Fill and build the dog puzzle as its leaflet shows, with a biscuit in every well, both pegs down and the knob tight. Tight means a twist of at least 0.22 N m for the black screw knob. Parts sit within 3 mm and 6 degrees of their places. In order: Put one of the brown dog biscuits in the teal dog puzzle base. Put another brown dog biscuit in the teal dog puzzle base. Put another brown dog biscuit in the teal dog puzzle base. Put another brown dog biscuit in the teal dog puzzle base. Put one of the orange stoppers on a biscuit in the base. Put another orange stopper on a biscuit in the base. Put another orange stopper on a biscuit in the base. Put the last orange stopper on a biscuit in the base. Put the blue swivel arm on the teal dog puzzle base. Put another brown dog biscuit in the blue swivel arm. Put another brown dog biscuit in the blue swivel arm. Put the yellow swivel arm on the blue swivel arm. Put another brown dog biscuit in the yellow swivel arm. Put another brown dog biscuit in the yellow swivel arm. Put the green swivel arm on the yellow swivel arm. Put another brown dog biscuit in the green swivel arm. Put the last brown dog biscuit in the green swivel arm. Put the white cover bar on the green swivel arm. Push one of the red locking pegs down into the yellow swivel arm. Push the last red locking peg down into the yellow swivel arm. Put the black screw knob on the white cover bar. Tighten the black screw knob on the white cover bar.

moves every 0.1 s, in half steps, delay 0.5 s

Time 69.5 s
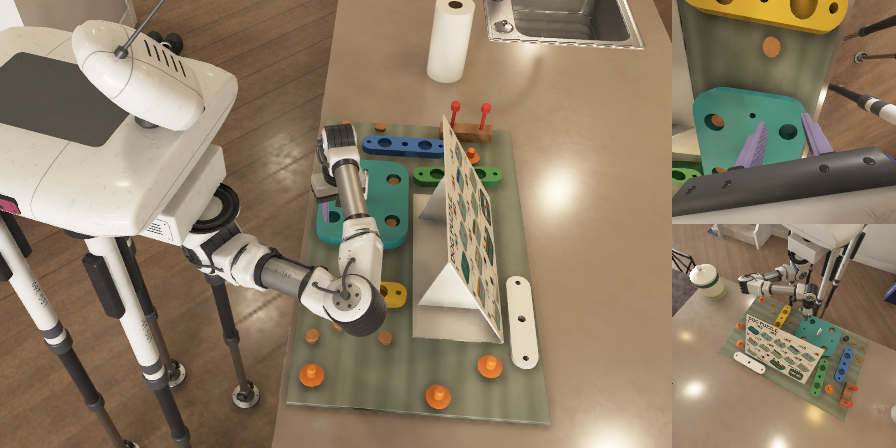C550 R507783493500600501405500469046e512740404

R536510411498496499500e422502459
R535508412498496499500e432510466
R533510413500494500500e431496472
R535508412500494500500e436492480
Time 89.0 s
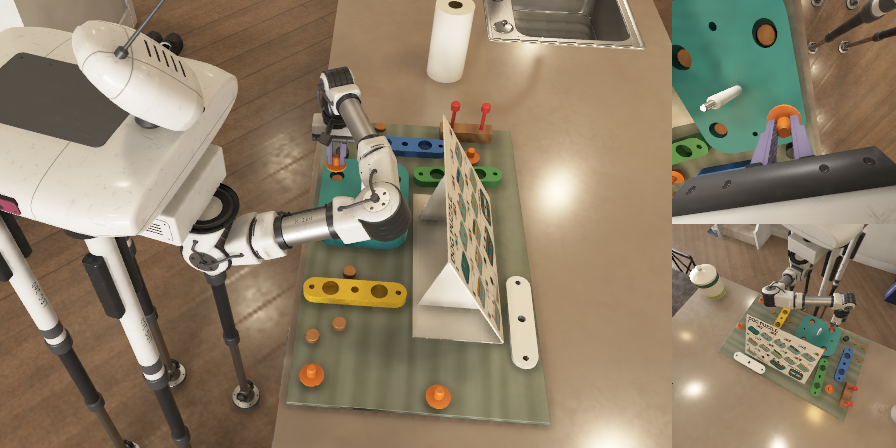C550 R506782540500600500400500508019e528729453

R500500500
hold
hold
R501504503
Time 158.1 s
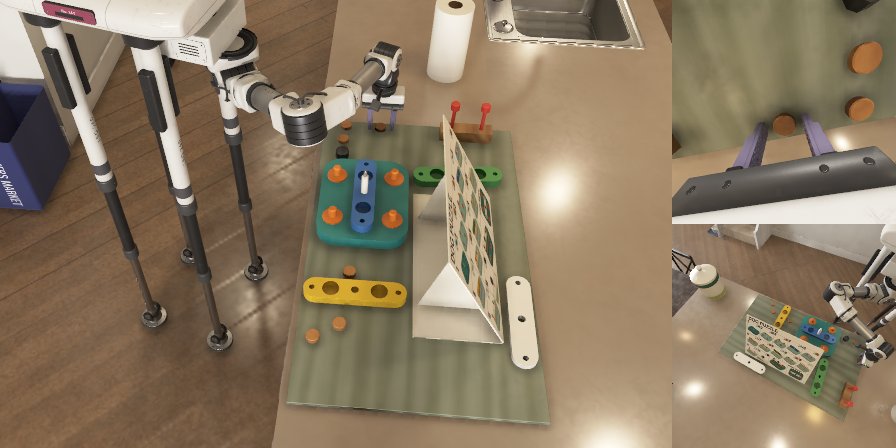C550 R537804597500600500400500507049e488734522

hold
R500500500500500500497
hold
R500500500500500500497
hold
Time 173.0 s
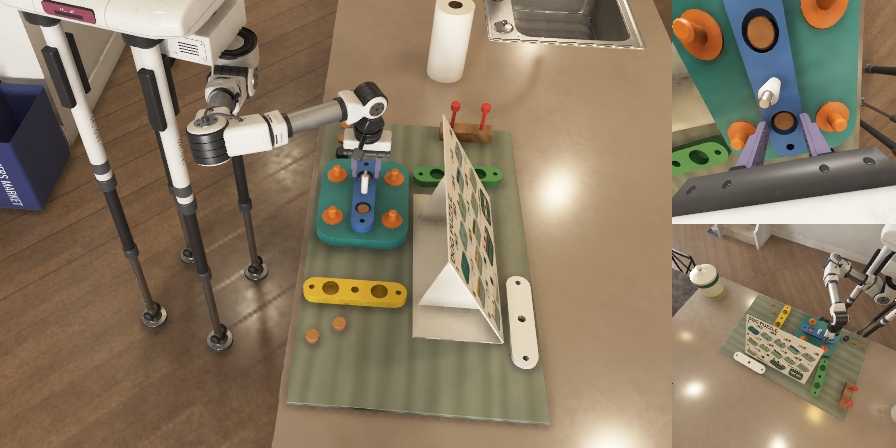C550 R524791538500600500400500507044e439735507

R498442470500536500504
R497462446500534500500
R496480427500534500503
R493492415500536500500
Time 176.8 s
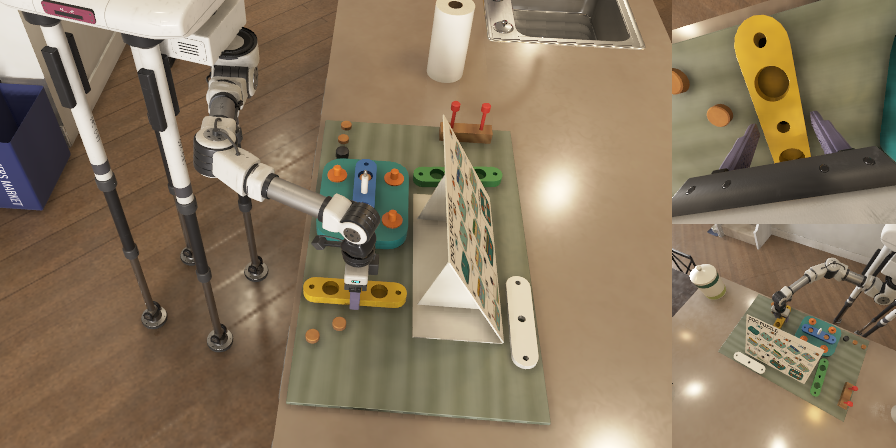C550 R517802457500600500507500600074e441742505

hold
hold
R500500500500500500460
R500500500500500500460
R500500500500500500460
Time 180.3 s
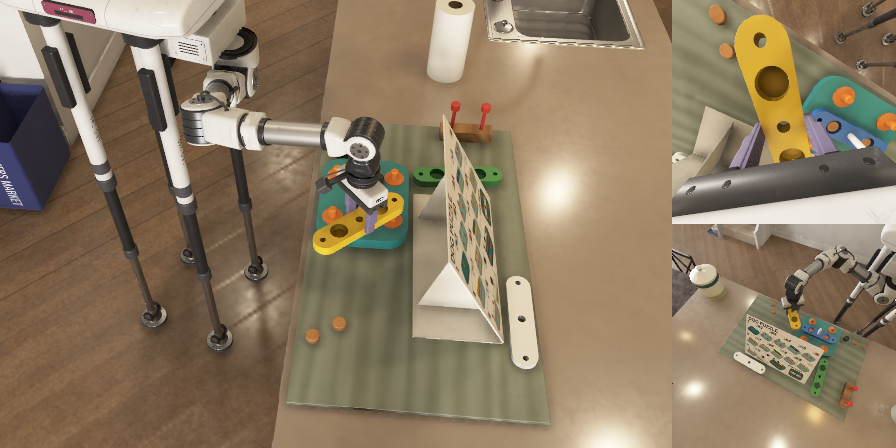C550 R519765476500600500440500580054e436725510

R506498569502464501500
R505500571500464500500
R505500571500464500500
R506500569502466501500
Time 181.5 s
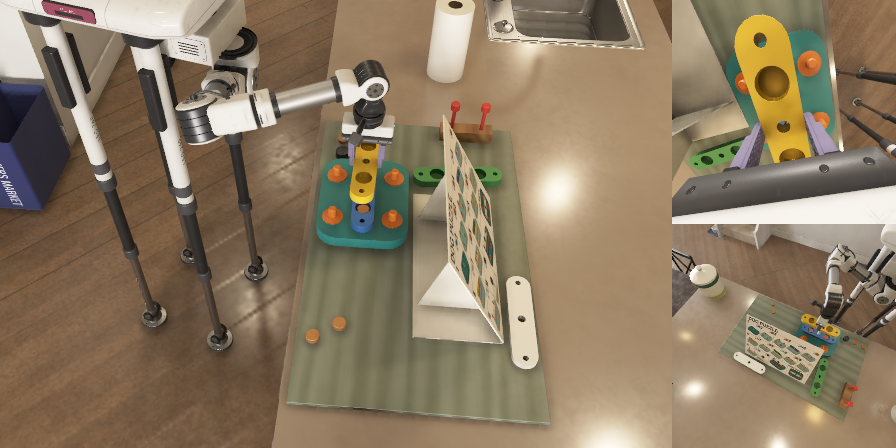C550 R523766523500600499400500510054e435724511

hold
R498502499
R496506500499500502500
R496508500
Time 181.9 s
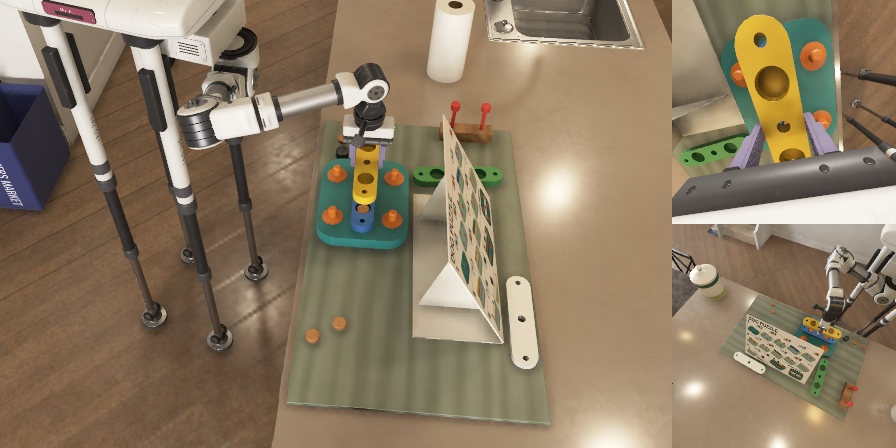C550 R524770525501600500400501508054e435726510

R498508499
R500510500
R500510500
R500510500
R500510500
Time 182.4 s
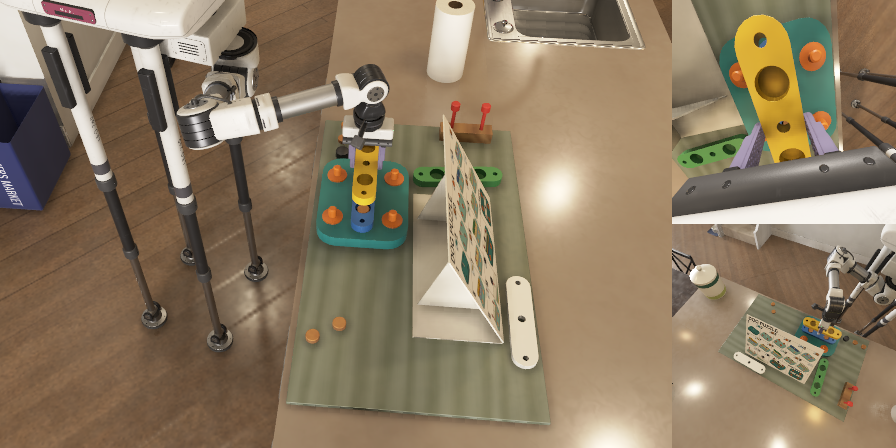C550 R523771525500600500400500508054e435727510

R500510500
R500510500
R500510500
R500510500
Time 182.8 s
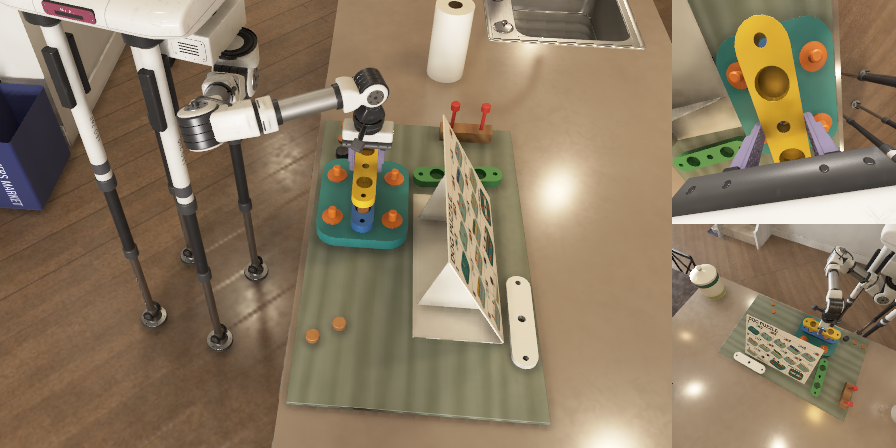C550 R523773525500600500400500508054e435727509

R500510500
R500510500
R500510500
R500510500
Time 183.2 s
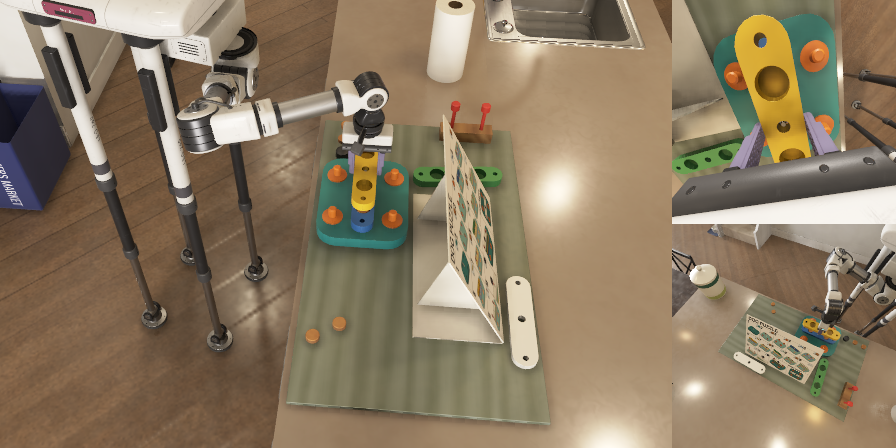C550 R523776525500600500400500508054e435729509

R500508500
R500508500
R500510500
R500512500
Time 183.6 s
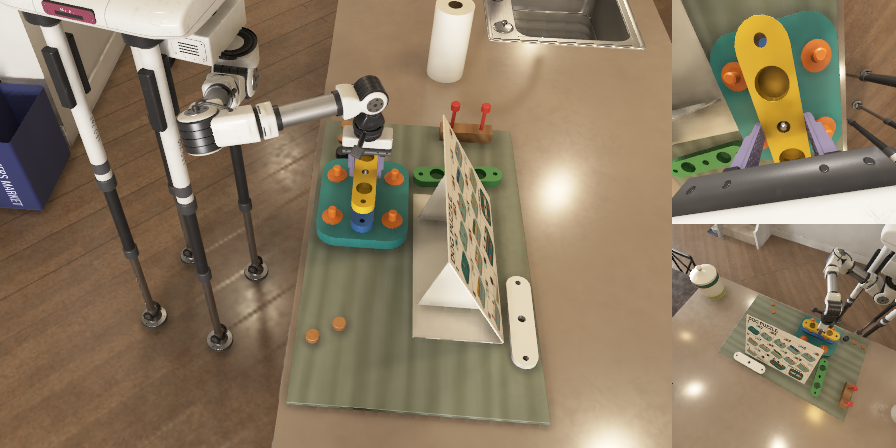C550 R523778525500600500400500508054e435730509

R500510500
R500510500
R500510500
R500510500
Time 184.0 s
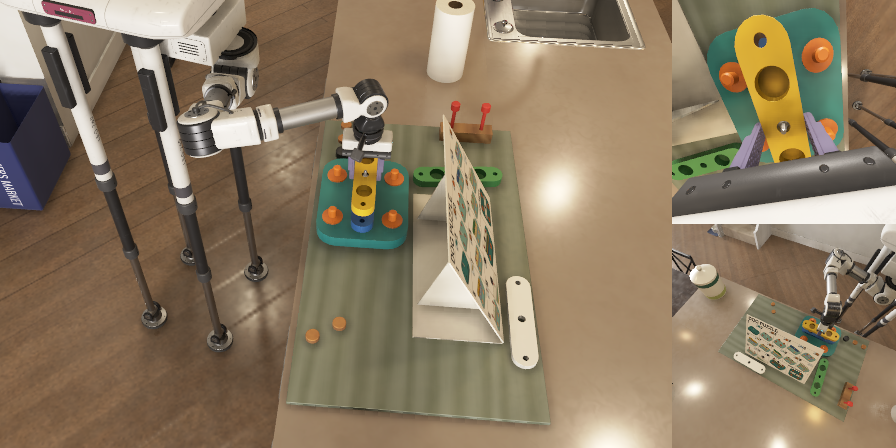C550 R523780525500600500400500508054e435731508

R499510502
R499510502
R500510500
R500510500
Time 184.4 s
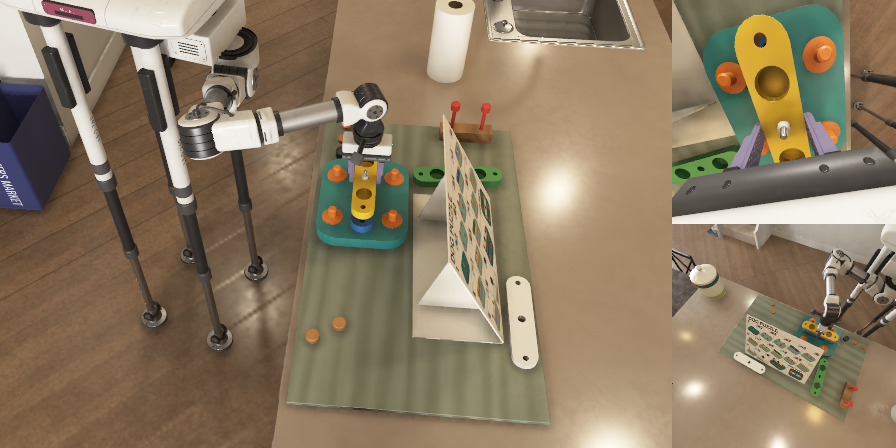C550 R523783525500600500400500508054e435732508

R500510500
R500510500
R500510500
R500510500
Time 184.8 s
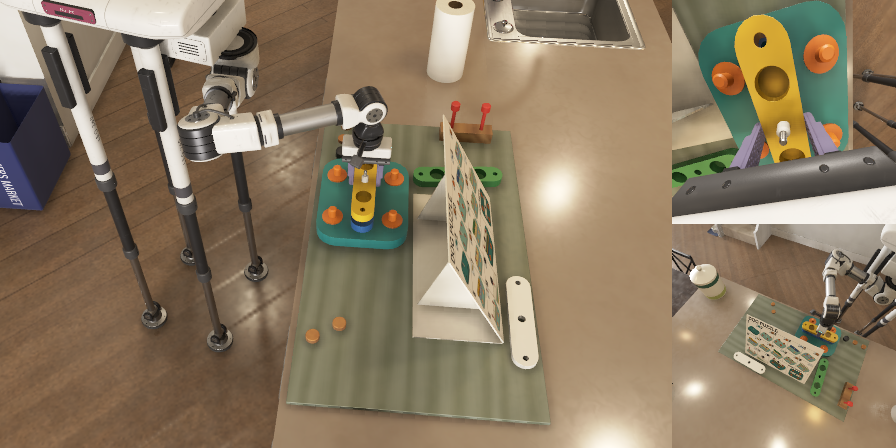C550 R523785525500600499400500508054e435733508

R500510500
R500510500
R500508500
R500500500
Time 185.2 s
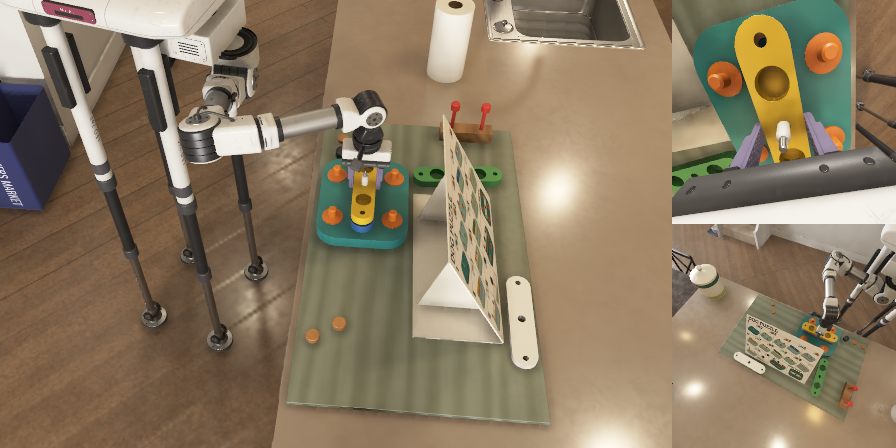C550 R523788525500600500400500508054e435734507

hold
hold
hold
hold
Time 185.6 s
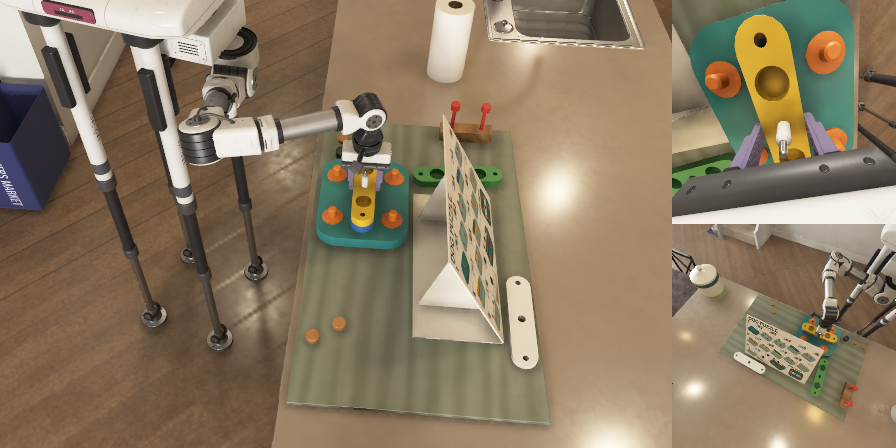C550 R523789525500600500400500508054e435735507

R500500500500500500516
hold
hold
hold
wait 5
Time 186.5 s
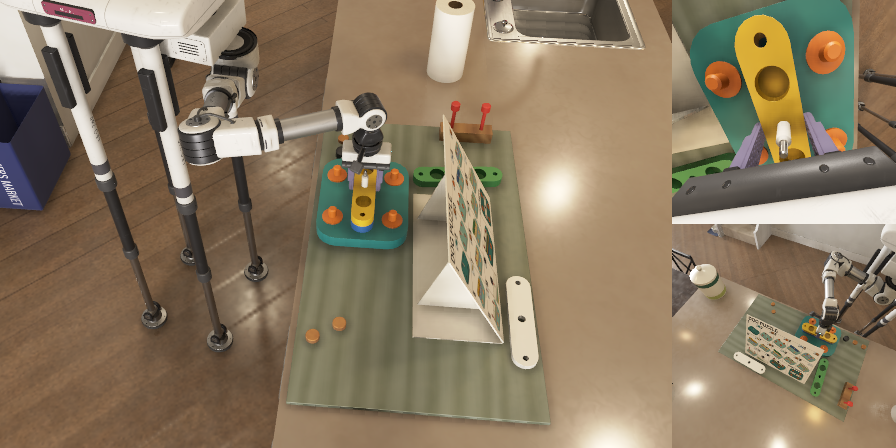C550 R523789525500600500400500508054e435735507

hold
R500480500
R498454499
R497430494
R497420485502500501503
R493438458
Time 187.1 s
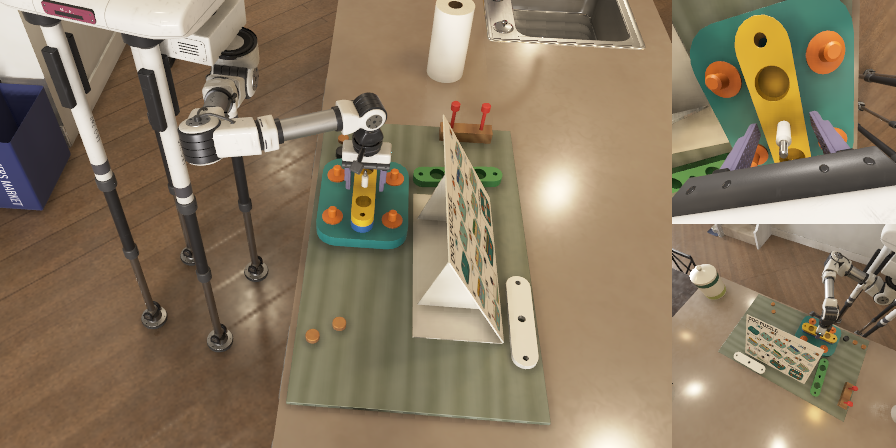C550 R523789525500600500400500508070e435735507

R488468428500498500496
R484490410
R484502406500500500493
R484506406
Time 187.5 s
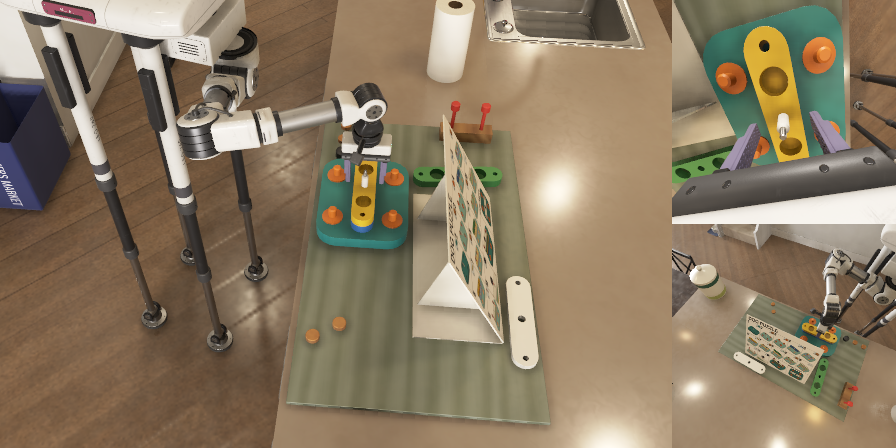C550 R523780525500600500400500508070e434731508

R486508407
R486512407
R485516408498500499496
R483522409
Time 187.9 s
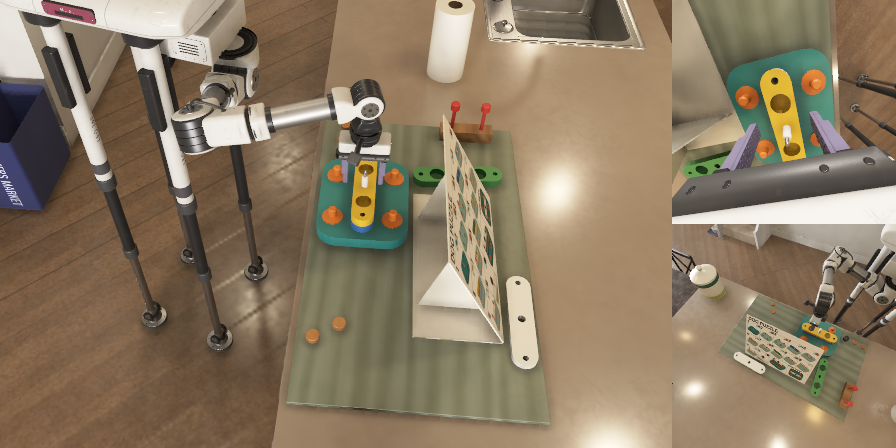C550 R521771511500600501400500507070e432730509

R482524411
R483526412
R483526409499500502495
R483528409
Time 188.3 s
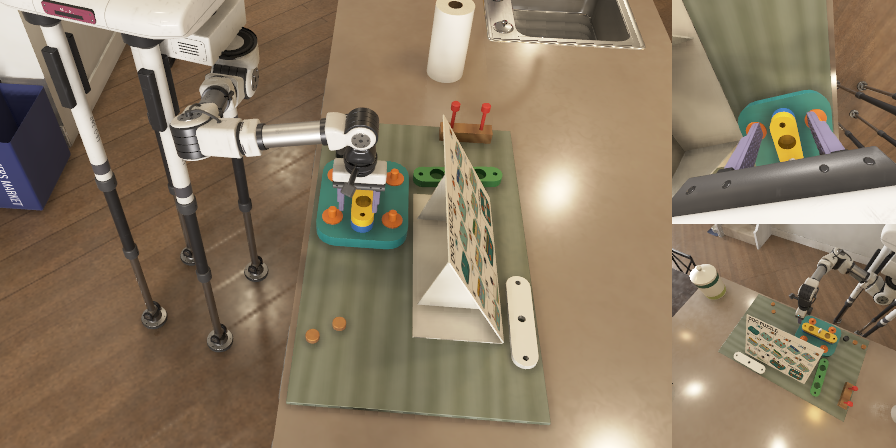C550 R518773490500600501400500507063e431733508

R483528412498500499500
R483528412
R485528413498500499495
R488538421
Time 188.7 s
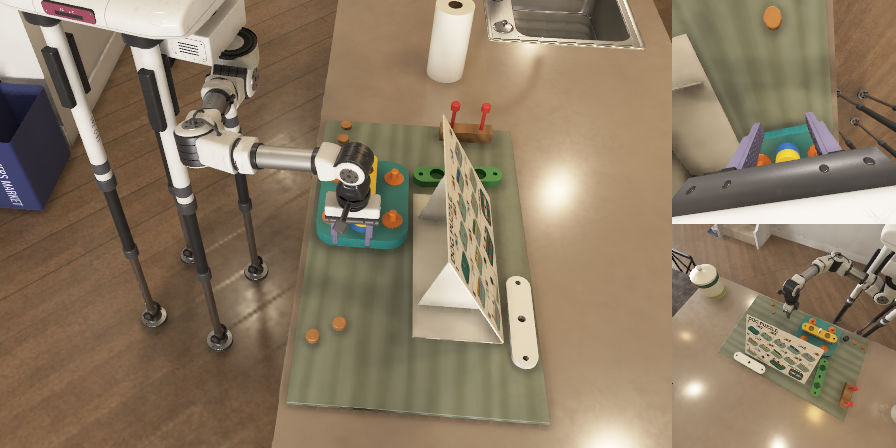C550 R514778471500600501400500507059e433737507

R491552436
R495562463
R499566488
R501556498
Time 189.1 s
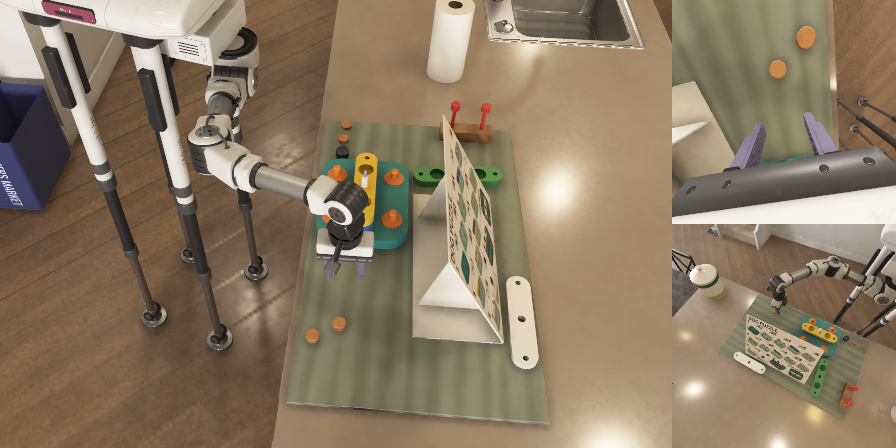C550 R510784451500600501400500507054e440741506

R502542501
R502522501
hold
hold
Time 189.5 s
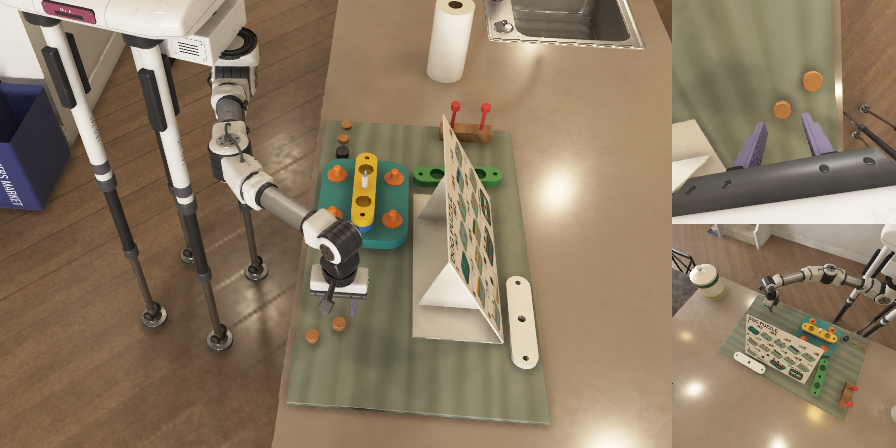C550 R508792438500600501400500507049e449746505

R502500501
hold
hold
R502500501
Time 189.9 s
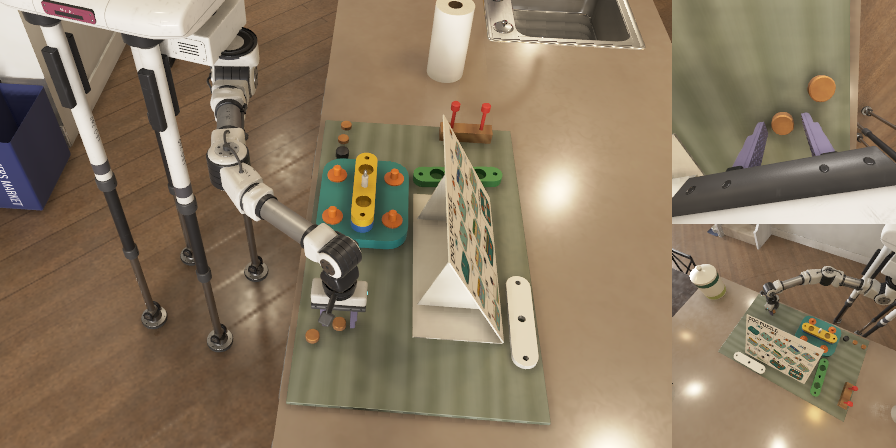C550 R508803437500600501400500507049e447751504

hold
hold
hold
R500500500500500500497
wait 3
R500500500500500500497
hold
R500500500500500500497
hold
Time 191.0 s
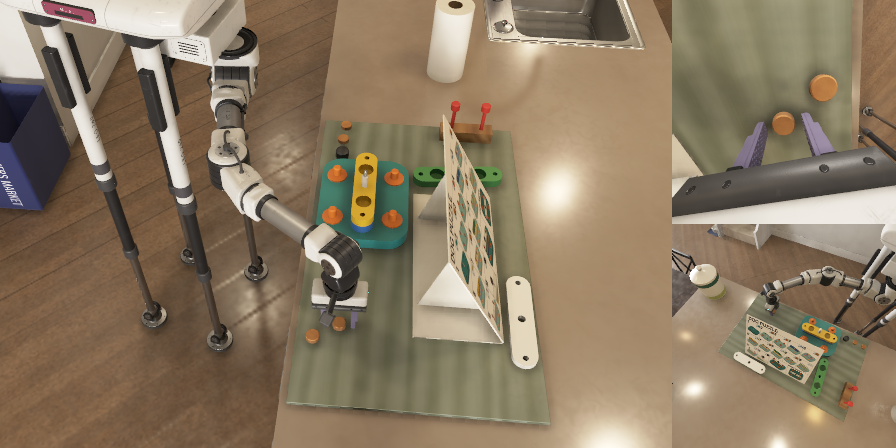C550 R508804438500600500400500507049e447751504

R500500500500500500497
hold
R500500500500500500497
hold
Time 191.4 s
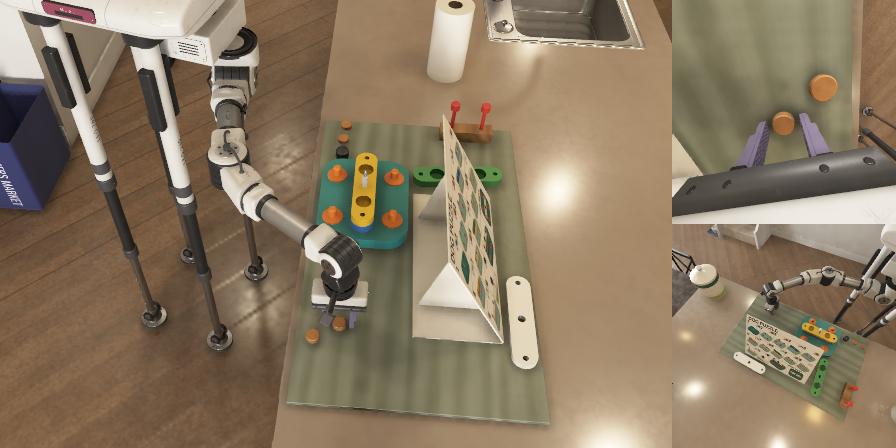C550 R508804438500600500400500507043e447751504

R500500500500500500497
hold
R500500500500500500497
hold
